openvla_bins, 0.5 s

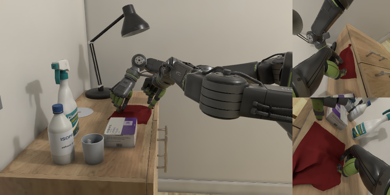R -110 53 1083, -22 89 41, -47 27 -84, 2, tips 16 36 120, 17 62 122, 6 44 70, -10 40 62, -21 40 57. L 15 23 973, -42 82 39, 10 47 -87, 12, tips 15 -28 124, 15 -66 125, 6 -43 74, -10 -41 66, -21 -39 60. Camera 405, 0 -95 -32

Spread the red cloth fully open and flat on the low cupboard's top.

128 128 129 128 128 128 68 127 114 131 127 140 130 128 127 131 128 128 130 128 128 130 128 128 128 128 128 128 32 128 128 128 128 128 128 128 128 128 128 128 128 128 128 128
